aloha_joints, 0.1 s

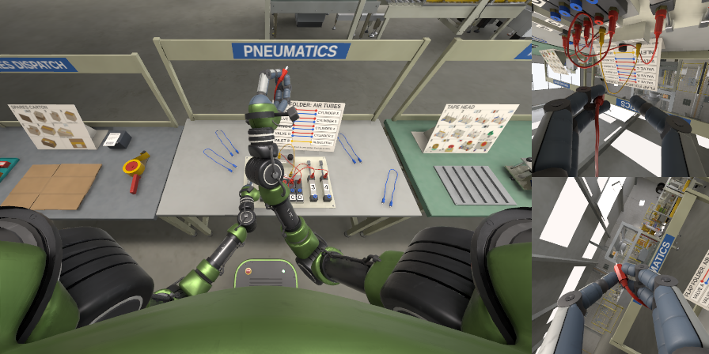R joints -43 8 134 -90 -24 -160, 529 -33 680, 92 -33 22, 2 -52 -86, 2, tips 0 -11 144, 12 10 148, -12 7 146. L joints -34 -17 101 -83 -40 -9, 517 6 201, 80 -56 -21, 57 82 0, 30, tips 0 22 145, 12 -29 148, -12 -21 146. Torso joints 798. Base. Head 0 60. Camera 99 1 937, 50 0 -87, 0 -100 0
[-0.601, -0.300, 1.767, -1.450, -0.696, -0.161, 0.24, 0.000, 0.022, 0.145, 0.012, -0.029, 0.148, -0.012, -0.021, 0.146, -0.747, 0.145, 2.335, -1.571, -0.426, -2.797, 0.02, 0.000, -0.011, 0.144, 0.012, 0.010, 0.148, -0.012, 0.007, 0.146, 0.798, 0.000, 0.000, 0.000, 0.002, 1.046]

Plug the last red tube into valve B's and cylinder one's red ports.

[-0.601, -0.300, 1.766, -1.455, -0.695, -0.157, 0.26, 0.000, 0.022, 0.146, 0.012, -0.023, 0.146, -0.012, -0.032, 0.148, -0.747, 0.146, 2.335, -1.568, -0.427, -2.800, 0.00, 0.000, 0.004, 0.137, 0.012, -0.006, 0.140, -0.012, -0.003, 0.142, 0.798, 0.000, 0.000, 0.000, 0.002, 1.046]
